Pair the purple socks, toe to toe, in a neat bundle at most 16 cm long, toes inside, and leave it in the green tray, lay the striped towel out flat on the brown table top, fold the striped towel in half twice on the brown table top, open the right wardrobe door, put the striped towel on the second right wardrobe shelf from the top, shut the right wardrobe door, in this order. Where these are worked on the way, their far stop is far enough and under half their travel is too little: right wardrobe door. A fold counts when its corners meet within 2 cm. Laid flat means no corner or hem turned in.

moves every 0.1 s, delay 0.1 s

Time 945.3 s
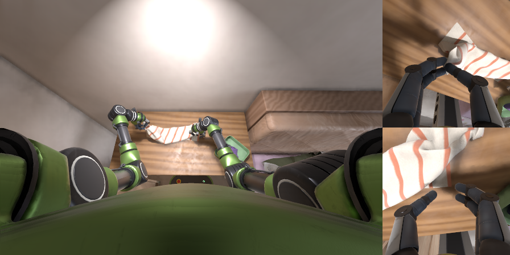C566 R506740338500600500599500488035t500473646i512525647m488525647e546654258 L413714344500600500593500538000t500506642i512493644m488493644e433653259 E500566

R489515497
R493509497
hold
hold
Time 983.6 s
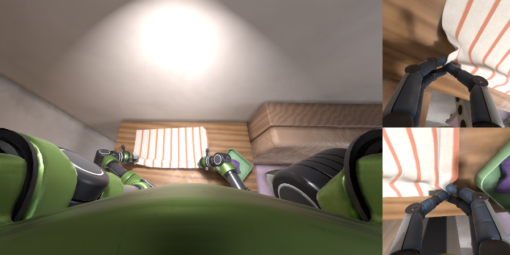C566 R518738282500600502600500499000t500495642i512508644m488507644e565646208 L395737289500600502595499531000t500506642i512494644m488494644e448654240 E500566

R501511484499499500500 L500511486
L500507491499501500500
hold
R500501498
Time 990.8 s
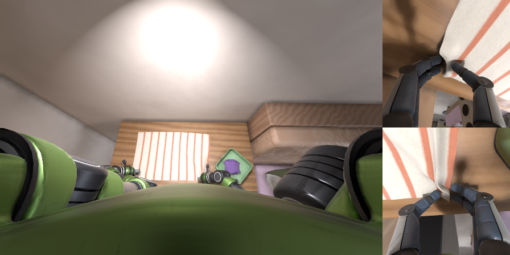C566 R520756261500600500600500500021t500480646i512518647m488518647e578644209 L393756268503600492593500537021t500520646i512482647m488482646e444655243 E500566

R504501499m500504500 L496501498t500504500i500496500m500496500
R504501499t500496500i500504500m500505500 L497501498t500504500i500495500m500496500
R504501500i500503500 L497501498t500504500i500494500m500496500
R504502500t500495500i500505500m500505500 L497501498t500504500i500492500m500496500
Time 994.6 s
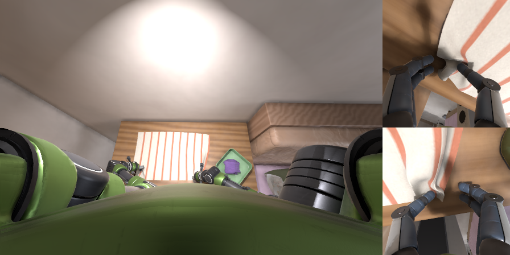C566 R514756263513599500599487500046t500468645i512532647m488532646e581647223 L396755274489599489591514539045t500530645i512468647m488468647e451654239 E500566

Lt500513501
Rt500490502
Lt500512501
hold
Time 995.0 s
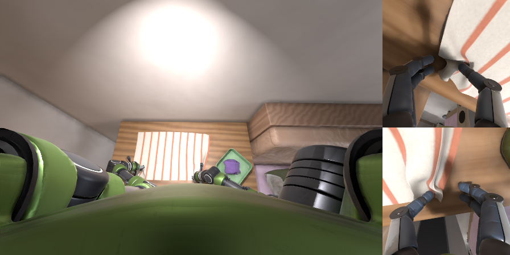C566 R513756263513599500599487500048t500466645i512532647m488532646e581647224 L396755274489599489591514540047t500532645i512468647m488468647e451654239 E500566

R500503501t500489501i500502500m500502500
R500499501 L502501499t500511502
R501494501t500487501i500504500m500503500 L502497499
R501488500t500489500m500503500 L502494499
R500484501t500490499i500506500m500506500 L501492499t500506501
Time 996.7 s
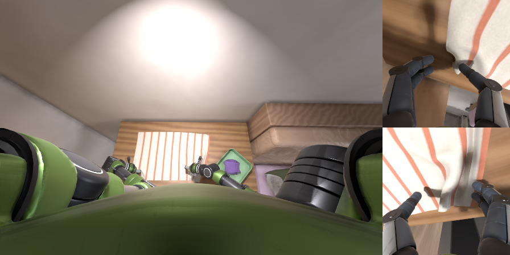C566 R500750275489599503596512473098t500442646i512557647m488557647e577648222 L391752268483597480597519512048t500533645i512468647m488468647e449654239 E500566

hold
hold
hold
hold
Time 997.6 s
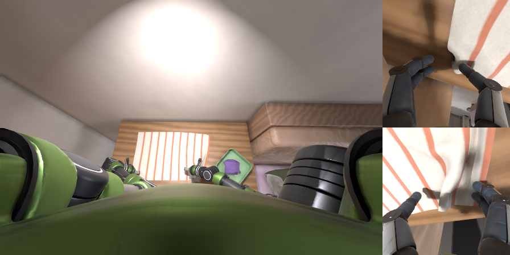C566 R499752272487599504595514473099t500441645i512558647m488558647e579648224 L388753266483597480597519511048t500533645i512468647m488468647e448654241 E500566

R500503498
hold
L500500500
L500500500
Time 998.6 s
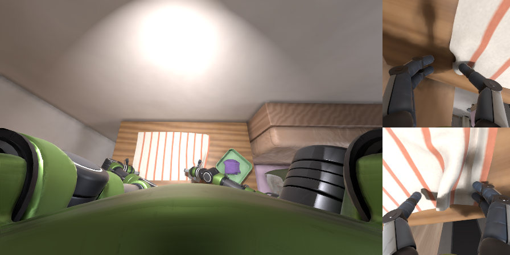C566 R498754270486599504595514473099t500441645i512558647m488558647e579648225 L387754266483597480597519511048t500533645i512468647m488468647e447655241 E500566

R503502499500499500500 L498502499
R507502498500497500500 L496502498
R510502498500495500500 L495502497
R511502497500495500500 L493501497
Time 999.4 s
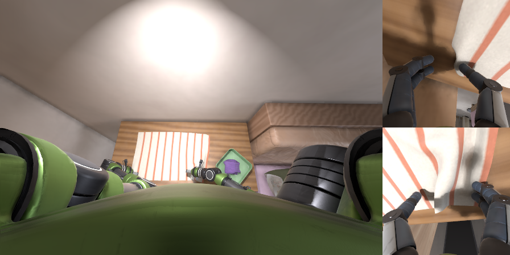C566 R502755270487599503597513479098t500441645i512556647m488557647e578648221 L385755265484597480597519512048t500533645i512468647m488468647e445655242 E500566

R512502497500494501500i500503500m500502500 L494499497
R512502497500494501500 L494500496t500499500
R512502497500494501500i500504499 L494500496
R512502497500494501500 L494500497t500498500
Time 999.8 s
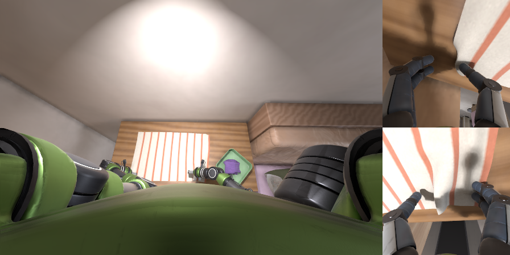C566 R506755269487599502598513485098t500441645i512556647m488557647e577647217 L383755264483597480597519512049t500534646i512468647m488468647e444655243 E500566

R512502497500495501500 L494499497
R512502497500495501500i500503500m500502500 L494499498
R512502497500494501500 L494499497
R512502497500494501500m500503500 L494500497
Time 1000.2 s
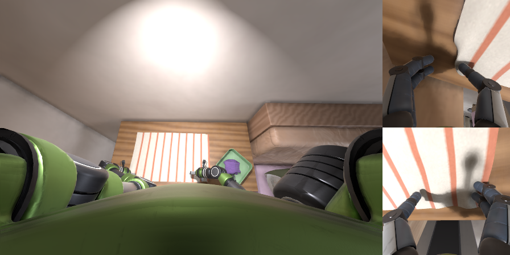C566 R510755268487599501599513491100t500441645i512559646m488557647e574646213 L381755263483597480597519511047t500533646i512468647m488468647e443655243 E500566

R509502498i500501500
Lt500500499
hold
Lt500498499
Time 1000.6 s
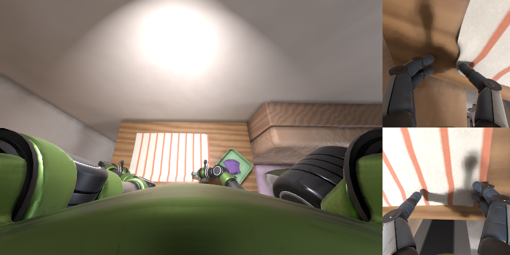C566 R512755268487599500599513495098t500441645i512558647m488556647e571646211 L380755262483597480597519512049t500534646i512468647m488468647e442655244 E500566

Rm500505499
Rm500506499
Lt500498500
R501501499 L500498500t500499500i500499500m500499500
R501494499 L500492500
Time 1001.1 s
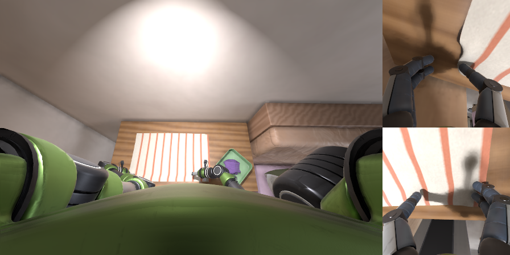C566 R513755268487599500599513496099t500441645i512558647m488557647e571646210 L380755262483597480597519511048t500534645i512468647m488468647e442655244 E500566

R501487499 L500485500t500501500i500498500m500498500
R501480500m500502500 L501481500
R500477501t500503500i500495500m500494500 L502481501t500505500i500495500m500495500
R500478503501500499500 L506486505502496501500t500505500
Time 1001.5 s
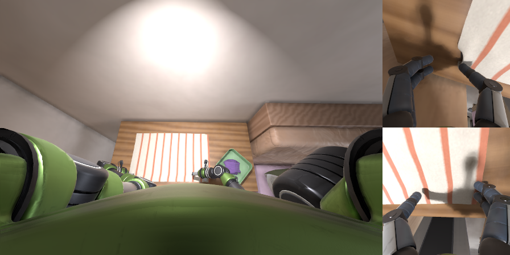C566 R513752268487599500599513496102t500441645i512560646m488561646e571645208 L380751262483597480597519511050t500534645i512467647m488467647e444655243 E500566

R500480505500500497500t500505500i500494500m500494500 L511492509504491501500t500505500i500496500m500495500
R500481508500500495500t500505500i500494500m500494500 L516497512506488502500t500506500i500494500m500494500
R500481509500500494500i500496501m500496501 L518499513507486503500
R500481510500500494500t500513500i500489501m500488501 L520500513508486503500t500507500i500493500m500493500
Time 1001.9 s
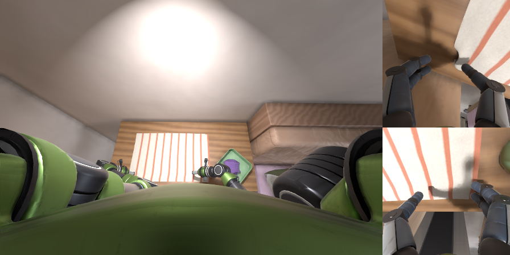C566 R513745269489599501599511496091t500446645i512554646m488555646e573644207 L382748265483597482596520519061t500540645i512462647m488462647e447655242 E500566

R500481510500500494500t500505500i500495500m500494500 L519500512507487503500
R499481509500500494500t500505500i500496500m500495500 L515505509506491502500i500496500
R499483508500500495500t500501500 L510509506503495501500
R499488506t500507500i500496500m500496500
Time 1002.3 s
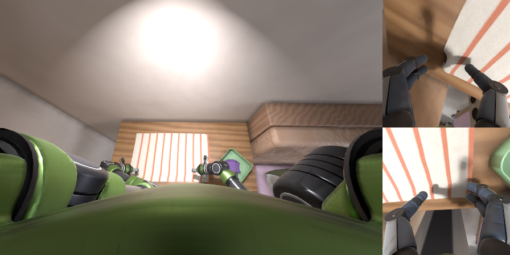C566 R513739272495600500600505496075t500454646i512546647m488546647e574644208 L388748269482598487592521533073t500546645i512456647m488455647e453654239 E500566

R499493504501500498500t500502500i500497500m500497500 L502506501
R500497501t500506500i500495500m500495500
Rt500498500i500499500m500499500
hold
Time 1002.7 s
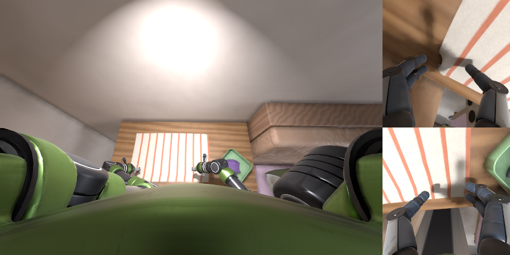C566 R513736274498600501600502496068t500458646i512543647m488543647e575644208 L389750269482598487591521535074t500546645i512455647m488455647e453654239 E500566

hold
R484503506499498500500t500501500i500499500m500499500 L497498500496506499500t500499500m500501500
R468506513499496500500t500506500i500496500m500496500 L494497500491511498500t500494500i500504500m500504500
R455508517499495499500t500503500i500497500m500497500 L491497500487516497500t500496500i500503500
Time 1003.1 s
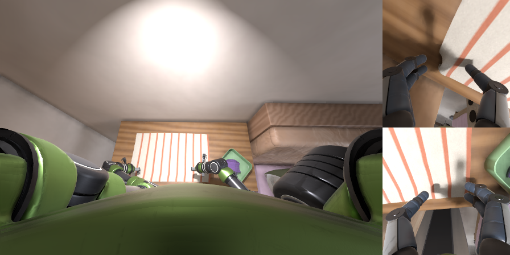C566 R511737275498600501600502497068t500457646i512543647m488542647e575644209 L388750269482597486592521532074t500546645i512455647m488455647e453654239 E500566

R451508518500494499500t500505500i500496500m500496500 L490498500484518497500t500495500i500505500m500505500
R450509517500494499500t500513498i500489499m500489499 L490497501484519497500t500496500i500505500m500505500
R451511517500494500500t500504500i500495500m500495500 L490497500484519497500t500495500i500505500m500505500
R451511516499495500500t500502500i500498500m500498500 L490498496489514498500t500496500i500505500m500505500
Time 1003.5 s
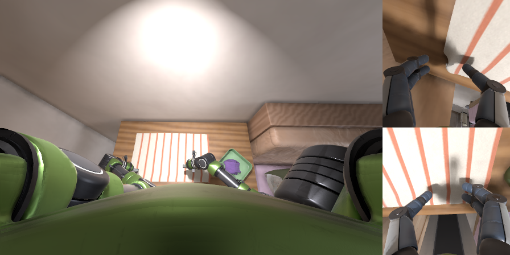C566 R496740280500600500600500503051t500467645i512535646m488535646e572650223 L386749269482595474597522511062t500540645i512460647m488461647e446655241 E500566

R451511517499495500500i500499500m500499500 L488500493t500496500m500503500
R454513516m500499500 L486502489t500488498i500509499m500509499
R458516515i500499500m500500501 L485503488t500499500i500501500m500501500
R462519513t500504500i500497500m500498500 L484502487t500493499i500506499m500506499
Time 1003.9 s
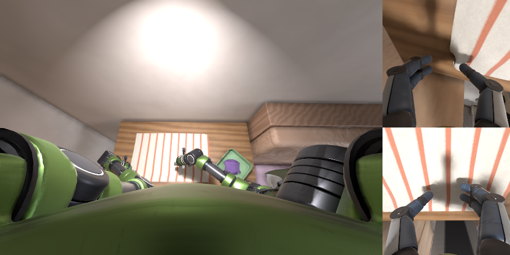C566 R481744285500600500600500508050t500466645i512533646m488533646e561654235 L382750267480593469598521500048t500532644i512466646m488467646e442655243 E500566

R466520512t500501500i500499500m500499500 L485502487t500502501i500501500m500500501
R476519509t500504499i500497499m500496499 L489503490
R485517506t500499500i500499500m500499500 L494504493
R492516503i500500501 L497505496
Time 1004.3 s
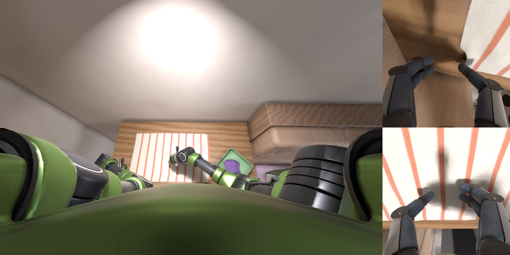C566 R471750289500600499600500508046t500469645i512531646m488532646e551655244 L378751263480593469598521500047t500532645i512468646m488468647e440655245 E500566

R496515502i500501500 L499506498
R497510501i500501500
hold
hold
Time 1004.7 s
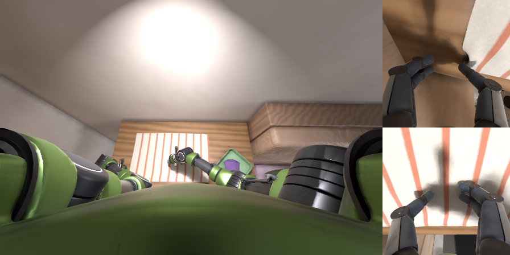C566 R469754290500600499600500508047t500467645i512532646m488532647e547655247 L377752263480593469598521500048t500533645i512468646m488468647e438655245 E500566

hold
R501500499
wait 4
L502499499
hold
hold
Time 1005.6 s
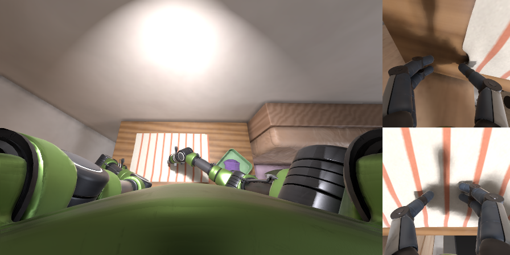C566 R469755290500600499600500508048t500467645i512532646m488532647e547655247 L377752263480593469598521500048t500533645i512468646m488468647e438655245 E500566

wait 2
R501501500 L502502499
R501503500 L503505498
R501504501 L504507498
R501504500 L503507498
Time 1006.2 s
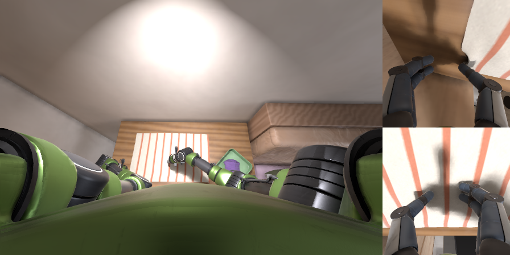C566 R469755290500600499600500508048t500467645i512532646m488532647e546655248 L378753263480593469598521500048t500533645i512468646m488468647e438655245 E500566

hold
hold
hold
L501501499
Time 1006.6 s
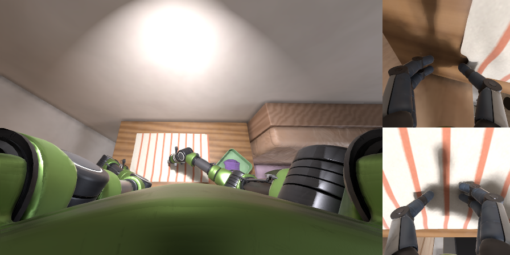C566 R469756290500600499600500508048t500467645i512532646m488532647e546655248 L378755262480593469598521500047t500532645i512468646m488468647e438655246 E500566

Lt500501501
Lt500502501
hold
R501501499
hold
R500502499 Lt500503500
R500502500
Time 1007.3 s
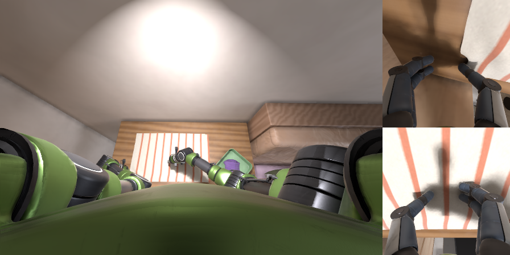C566 R469756290500600499600500508048t500467645i512532646m488532647e545655248 L378755263480593469598520500047t500532645i512468646m488468647e437655246 E500566

R500503500
Lt500503501
R501502499i500499500
R501501499 Lt500503501
L500501498t500504501
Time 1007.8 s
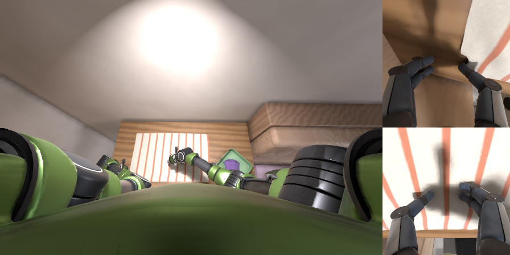C566 R469757290500600499600500508048t500467645i512533646m488532646e545655249 L378755263480593469598521500047t500532645i512468646m488468647e437655246 E500566

L498501496
L497501496
L496501495
Ri500499501 L496500495
L496500495
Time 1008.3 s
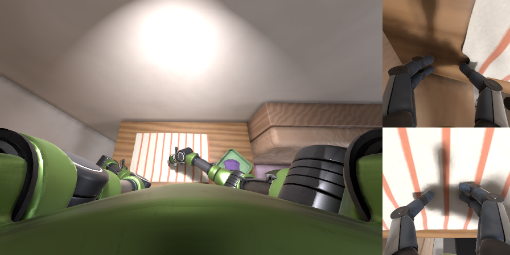C566 R469757290500600499600500508048t500467645i512532646m488532646e545655248 L377754262481593469598520500050t500535646i512468646m488468647e437655246 E500566

L496500495t500501500
L496500495t500499500
L496499495
L496499495t500498500
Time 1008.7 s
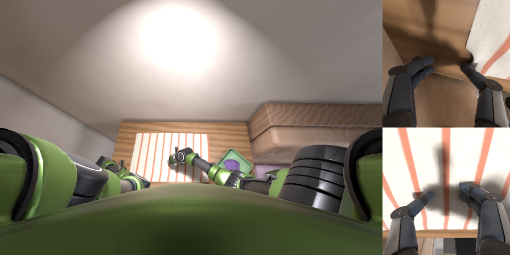C566 R469756290500600500600500508048t500467645i512532647m488532647e545655248 L376754261481593469598520500051t500536646i512468646m488468647e436655246 E500566

L497499495t500498500
L498499494
L498500494
Ri500498500 L498501494
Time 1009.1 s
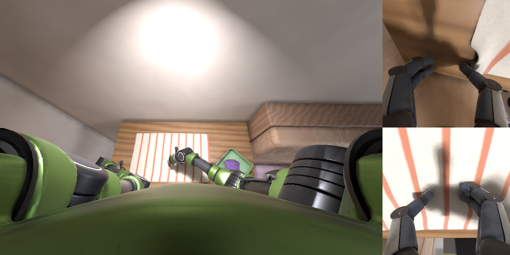C566 R469756290500600500600500508048t500467645i512532647m488532647e545655248 L375754259480593469598521500049t500534646i512468646m488468647e436655246 E500566

L498501494
L497501495
L498501496
Lt500499499
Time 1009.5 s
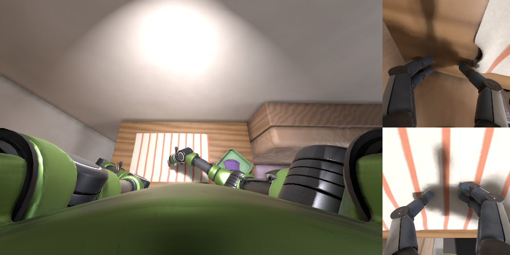C566 R469757290500600500600500508048t500467645i512532647m488532647e545655248 L374754258480593469598521500049t500534646i512468646m488468647e436655246 E500566

hold
hold
hold
L503493502499506498500t500503500i500497500m500498499
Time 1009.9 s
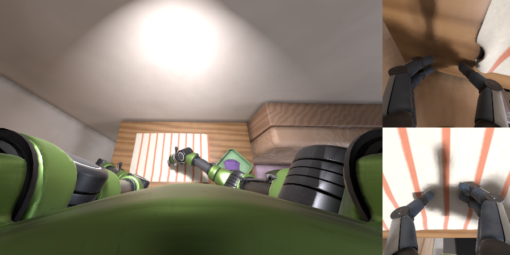C566 R469757290500600500600500508048t500467645i512532647m488532647e545655248 L373755257480593469598521500048t500533645i512468646m488468647e436655246 E500566

L505485505499513496500t500505501i500496501m500496500
L508479507499518494500t500506501i500495501m500495500
L510477509500520493500i500496500m500496500
L512483508501521492500t500503500i500497500m500497500
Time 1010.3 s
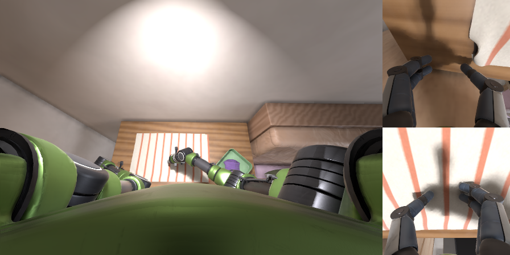C566 R469757290500600500600500508048t500467645i512532647m488532647e545655248 L375751259480594471598516487056t500538646i512464647m488464647e437655246 E500566

Rm500501500 L513490508502522492500t500503500i500496500m500496500
L514496507503523492500i500497500
L514499507503523492500t500503500i500496500m500496500
L515499507503523493500
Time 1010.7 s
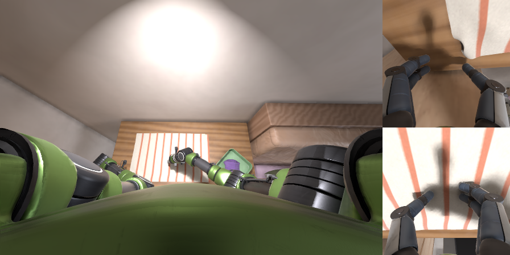C566 R469757290500600500600500508048t500467645i512532647m488532647e545655248 L379747262482596478593509464063t500541646i512460647m488460647e440655244 E500566

L515499508503522493500t500504500i500497500m500497500
Ri500499500 L515499507503522492500t500503500
Rt500499501 L514499508504522492500t500504500i500497500m500497500
L513499507504523492500t500502500
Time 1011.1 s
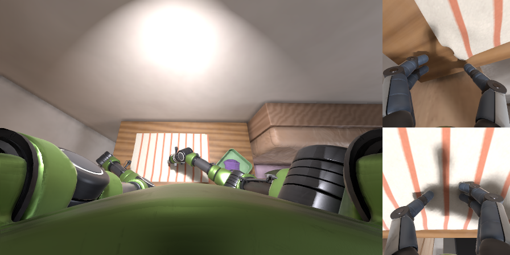C566 R469757290500600500600500508048t500467645i512532647m488532647e545655248 L383747264486598485582503443069t500544646i512458647m488458647e443655243 E500566

L513499508504523492500t500503500i500496500m500496500
Rt500499500 L514500508504523492500
Rm500499500 L515500508504522492500t500503500i500496500m500496500
Rm500499500 L515500507504522493500
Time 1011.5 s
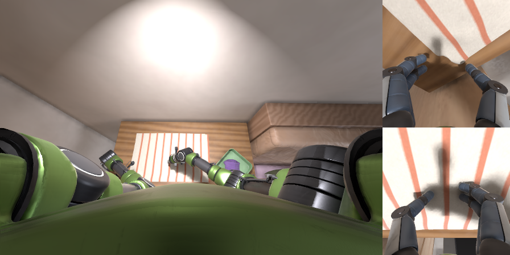C566 R469756290500600499600500508048t500467646i512532647m488532647e545655248 L387747267491599492566500425076t500547646i512454647m488454647e445655241 E500566

L514501507503522493500
L511504506503520494500
L508508504503517496500
Rm500501500 L506511503503515497500
